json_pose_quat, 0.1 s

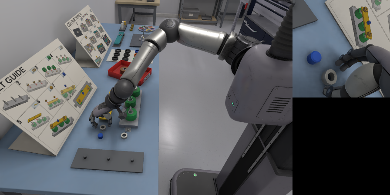R 581 -18 825, 0 0 -100, 99 13 0, 40, tips 12 13 105, 20 66 106, 5 66 106, -8 34 55. Base. Camera 374 466 1396, 5 -77 -64, -100 -9 3
{"arm": {"position": [0.581, -0.018, 0.825], "rotation": [0.001, 0.658, 0.753, -0.001], "gripper": 0.040, "thumb": [0.012, 0.013, 0.105], "index": [0.020, 0.066, 0.106], "middle": [0.005, 0.066, 0.106], "ring": [-0.008, 0.034, 0.055]}, "base": [0.000, 0.000, 0.000]}

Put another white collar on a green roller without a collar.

{"arm": {"position": [0.581, -0.018, 0.814], "rotation": [0.001, 0.658, 0.753, 0.000], "gripper": 0.021, "thumb": [0.012, 0.025, 0.105], "index": [0.020, 0.053, 0.106], "middle": [0.005, 0.053, 0.106], "ring": [-0.008, 0.034, 0.056]}}
